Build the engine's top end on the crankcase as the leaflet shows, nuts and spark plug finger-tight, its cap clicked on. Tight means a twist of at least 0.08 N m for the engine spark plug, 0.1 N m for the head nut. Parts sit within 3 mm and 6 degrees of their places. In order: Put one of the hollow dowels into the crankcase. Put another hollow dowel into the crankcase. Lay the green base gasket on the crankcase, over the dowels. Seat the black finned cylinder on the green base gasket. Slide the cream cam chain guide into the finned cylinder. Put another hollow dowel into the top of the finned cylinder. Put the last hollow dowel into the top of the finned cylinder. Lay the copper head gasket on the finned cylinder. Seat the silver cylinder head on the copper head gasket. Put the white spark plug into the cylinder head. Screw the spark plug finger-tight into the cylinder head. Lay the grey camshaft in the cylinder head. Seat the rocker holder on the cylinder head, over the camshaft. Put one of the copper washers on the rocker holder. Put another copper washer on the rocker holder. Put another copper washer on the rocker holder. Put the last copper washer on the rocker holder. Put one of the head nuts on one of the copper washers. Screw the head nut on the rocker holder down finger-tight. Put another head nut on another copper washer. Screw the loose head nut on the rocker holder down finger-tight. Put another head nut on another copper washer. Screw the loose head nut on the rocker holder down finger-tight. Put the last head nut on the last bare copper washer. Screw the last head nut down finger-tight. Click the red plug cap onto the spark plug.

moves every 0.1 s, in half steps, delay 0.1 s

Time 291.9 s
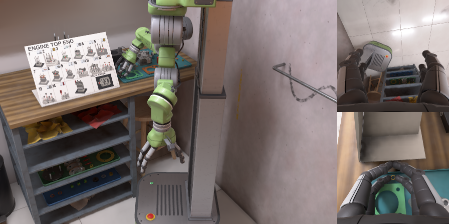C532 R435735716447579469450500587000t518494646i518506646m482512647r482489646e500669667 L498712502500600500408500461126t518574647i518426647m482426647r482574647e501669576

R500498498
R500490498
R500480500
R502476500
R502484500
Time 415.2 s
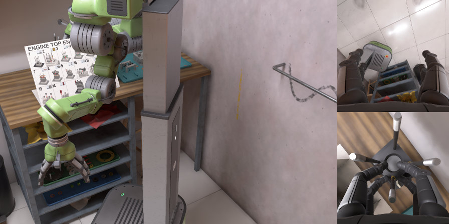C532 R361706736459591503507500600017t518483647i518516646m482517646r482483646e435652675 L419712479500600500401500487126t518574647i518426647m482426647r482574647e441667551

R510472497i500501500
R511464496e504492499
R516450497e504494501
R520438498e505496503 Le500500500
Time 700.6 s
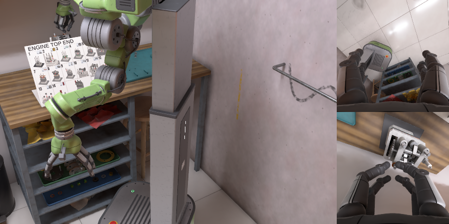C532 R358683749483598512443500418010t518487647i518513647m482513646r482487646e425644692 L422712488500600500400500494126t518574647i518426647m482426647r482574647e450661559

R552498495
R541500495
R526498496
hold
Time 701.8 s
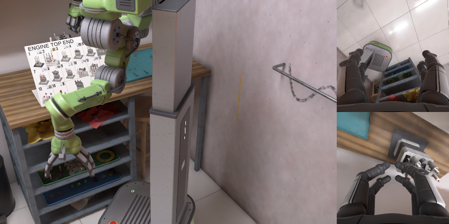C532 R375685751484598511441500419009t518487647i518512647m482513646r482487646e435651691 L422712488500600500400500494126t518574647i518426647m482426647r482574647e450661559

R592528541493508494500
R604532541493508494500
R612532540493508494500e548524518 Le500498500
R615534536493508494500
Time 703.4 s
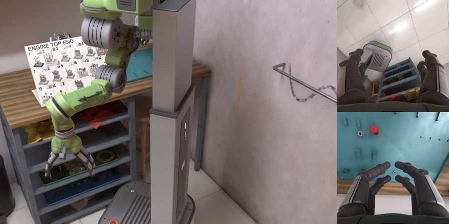C532 R467714780497600495423494436008t518488647i518512647m482513646r482487646e474660706 L422712489500600500400500494126t518574647i518426647m482426647r482574647e450661559

R620522521503512497500
R620522515505512496500
R618520511507512495500
R608520507507510495500
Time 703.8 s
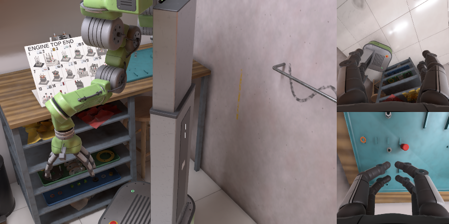C532 R493719784498600496418496443008t518488647i518512647m482513646r482487646e485659710 L422712488500600500400500494126t518574647i518426647m482426647r482574647e450661559

R591520503506508498500
R566526500506506498500
R542530498
R519532499503502497500
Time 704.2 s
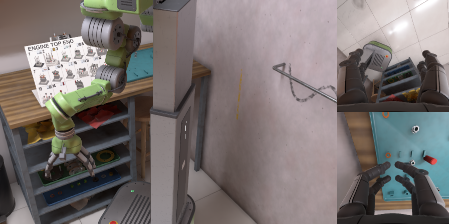C532 R512725786499600499415498448008t518488647i518512647m482513646r482487646e494658711 L422712488500600500400500494126t518574647i518426647m482426647r482574647e450661559

R504532499
R497524499
R497514499
R499506498
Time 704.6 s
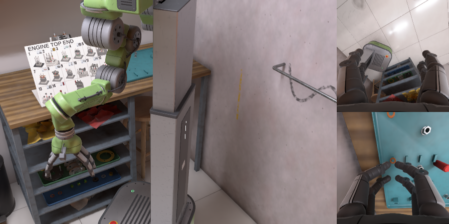C532 R515731786500600500414500449008t518488647i518512647m482513646r482487646e495659712 L422712488500600500400500494126t518574647i518426647m482426647r482574647e450661559

hold
hold
hold
hold
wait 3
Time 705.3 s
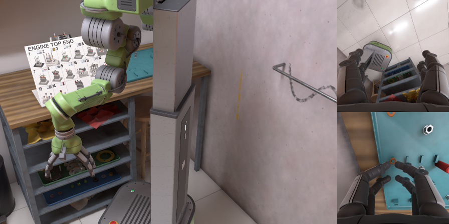C532 R515732786500600500414500449008t518488647i518512647m482513646r482487646e495659712 L422712488500600500400500494126t518574647i518426647m482426647r482574647e450661559

hold
R501508497
R500518496
R499518496
R499512498
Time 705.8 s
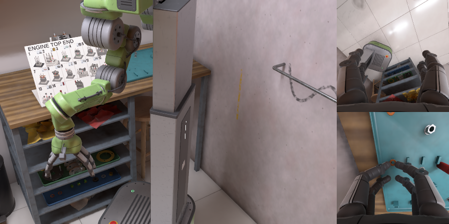C532 R515735785500600500414500449008t518488647i518512647m482513646r482487646e495659712 L422712488500600500400500494126t518574647i518426647m482426647r482574647e450661559

hold
hold
hold
hold
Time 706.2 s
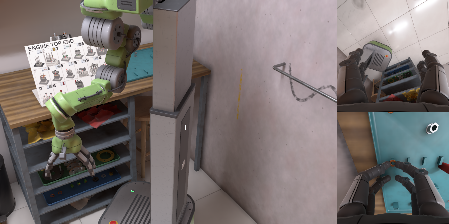C532 R515736785500600500414500449008t518488647i518512647m482513646r482487646e495659712 L422712488500600500400500494126t518574647i518426647m482426647r482574647e450661559

Rt500504500i500496500m500497500r500503500
Rt500505500i500495500m500495500r500504500
Rt500505500i500495500r500505500
Rt500505500i500499500m500495500r500505500
Rt500501500m500495500r500505500
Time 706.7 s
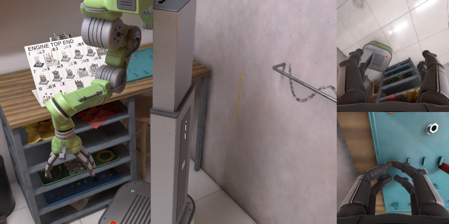C532 R515736785500600500414500449002t518492647i518509647m482510647r482490646e495659712 L422712488500600500400500494126t518574647i518426647m482426647r482574647e450661559

Rt500502498i500496498m500499499r500501499
R499498496t500505497i500490496m500494497r500505497
R499492496t500509496i500486494m500490495r500510495
R499484498t500510495i500484493m500488494r500512494
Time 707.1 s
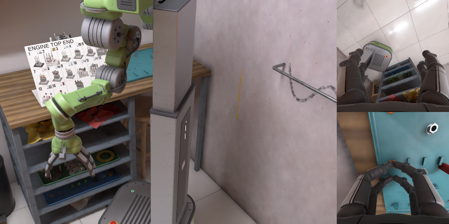C532 R515736785500600500414500449001t518492647i518509647m482507646r482493646e495659712 L422712488500600500400500494126t518574647i518426647m482426647r482574647e450661559

R502476499
R501476497
R499484498
hold
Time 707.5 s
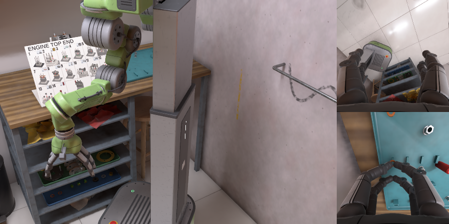C532 R515732785500600500414500449000t518493646i518509647m482505645r482494645e495660711 L422712488500600500400500494126t518574647i518426647m482426647r482574647e450661559

hold
hold
R488496496498496501500
R470492495498490501500
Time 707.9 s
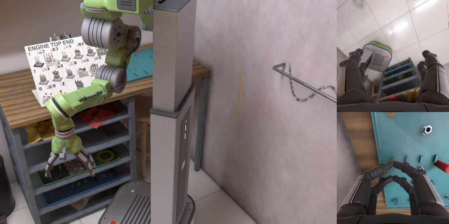C532 R515732785500600500414500449000t518493646i518509647m482505645r482494645e495659711 L422712488500600500400500494126t518574647i518426647m482426647r482574647e450661559

R452488493496484501500e476514494
R436484491496480501500
R419482485494472502500
R404478480492466501500
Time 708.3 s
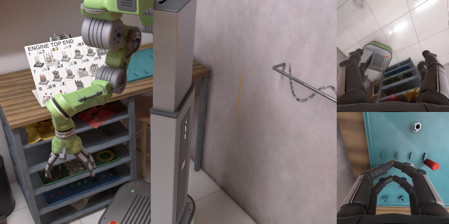C532 R505730784500600498420498440000t518493646i518509647m482505645r482494645e491662710 L422712488500600500400500494126t518574647i518426647m482426647r482574647e450662559

R395474473492462501500
R390470466492458501500
R390468460492456501500
R391468457492456501500
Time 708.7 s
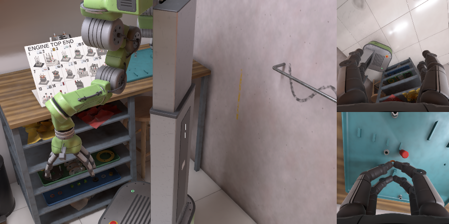C532 R484725779501600493439495421000t518493646i518509647m482505645r482494645e480665706 L422712488500600500400500494126t518574647i518426647m482426647r482574647e450662559

R392466455494458500500
R391466453494458500500e451502474
R393464452496458501500e453500478
R394464454496460501500e454490477 Le500500500
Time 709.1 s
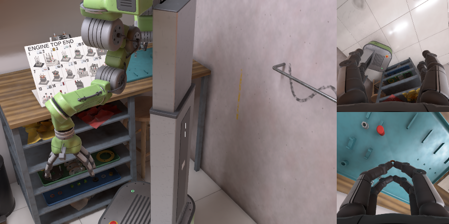C532 R461718770504599490467492406000t518493646i518509647m482505645r482494645e470666700 L422712488500600500400500494126t518574647i518426647m482426647r482574647e450662559

R393464452497460503500
R393466452499462503500
R394464449500462504500
R394462449500462504500
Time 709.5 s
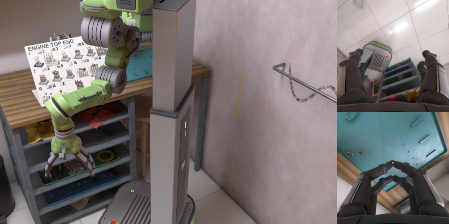C532 R438711760506599491495491400000t518493646i518509647m482505645r482494645e460664695 L422712488500600500400500494126t518574647i518426647m482426647r482574647e450662559

R396462449500462504500
R397464446502462506500
R400462443502462506500
R403462439502462506500
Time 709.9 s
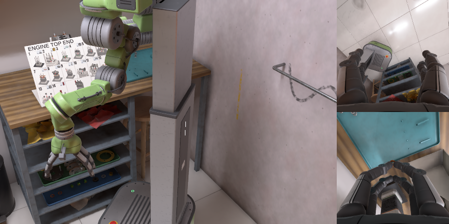C532 R416703750506600494524493403000t518493646i518509647m482505645r482494645e451661690 L422712488500600500400500494126t518574647i518426647m482426647r482574647e450662559

R405460439502462506500
R405460439502462506500
R407458438502462506500
R409460439502464506500
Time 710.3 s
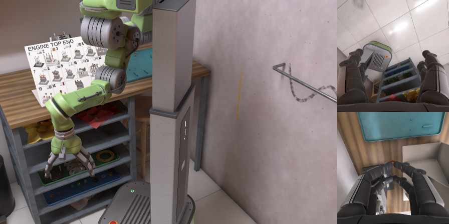C532 R395695737503600498550496413000t518493646i518509647m482505645r482494645e442656685 L422712488500600500400500494126t518574647i518426647m482426647r482574647e450662559

R417460447502468506500
R424464461501476504500
R436468480501486504500
R444472499499494503500
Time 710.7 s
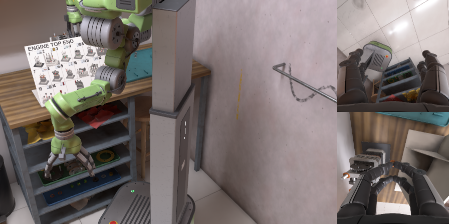C532 R376687726501600500569499427000t518493646i518509647m482505645r482494645e432651681 L422712488500600500400500494126t518574647i518426647m482426647r482574647e450662559

R452476508
R455478511501500502500
R457486511
R459494512
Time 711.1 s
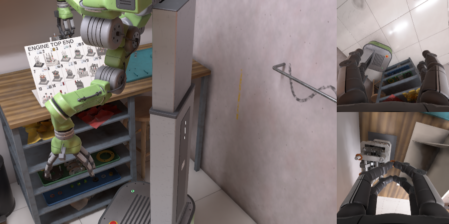C532 R365682727501600499571499429000t518493646i518509647m482505645r482494645e424644685 L422712488500600500400500494126t518574647i518426647m482426647r482574647e450662559

R467498509
R476498505
R488498503
hold
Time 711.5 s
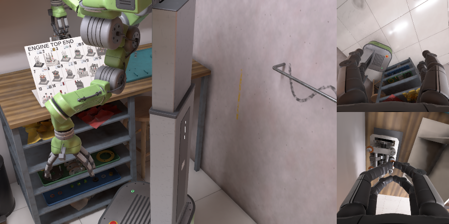C532 R357681729501600500571499429000t518493646i518509647m482505645r482494645e418640687 L421712488500600500400500494126t518574647i518426647m482426647r482574647e450662559

hold
hold
hold
hold
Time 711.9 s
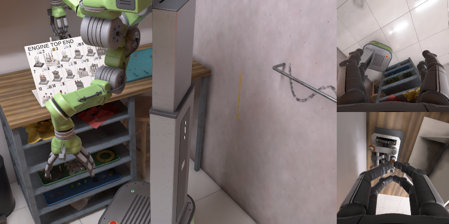C532 R357681730500600500571500429000t518493646i518509647m482505645r482494645e417640687 L422712488500600500400500494126t518574647i518426647m482426647r482574647e450662559

R502500499
R503500501
hold
R502498499
hold
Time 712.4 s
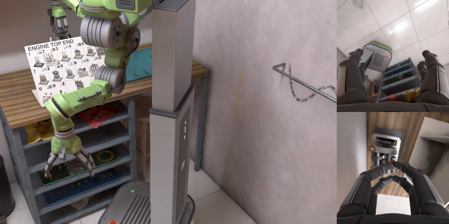C532 R356682730500600500571500429000t518493646i518509647m482505645r482494645e417640687 L422712488500600500400500494126t518574647i518426647m482426647r482574647e450662559

hold
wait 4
R494498490
R484498481
R479498478
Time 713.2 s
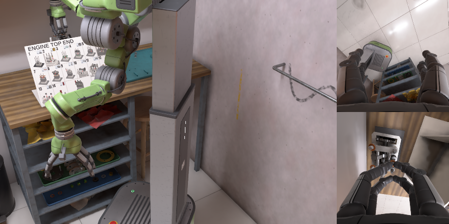C532 R355682729500600500571500429000t518493646i518509647m482505645r482494645e417640687 L422712488500600500400500494126t518574647i518426647m482426647r482574647e450662559

R481498479
R485500484
R489498489
R495500493
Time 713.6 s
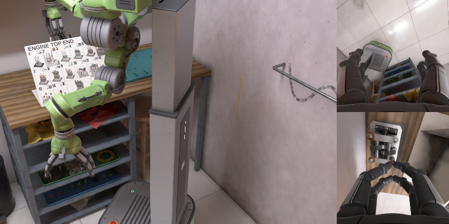C532 R351682725500600500571500429000t518493646i518509647m482505645r482494645e414639685 L421712488500600500400500494126t518574647i518426647m482426647r482574647e450662559

R500506496
R503508497
R504508499
R502504499
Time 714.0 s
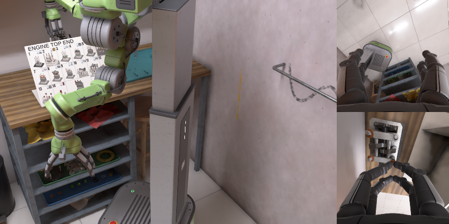C532 R350683725500600500571500429000t518493646i518509647m482505645r482494645e414639685 L422712488500600500400500494126t518574647i518426647m482426647r482574647e450662559

hold
hold
R504500499
hold
hold
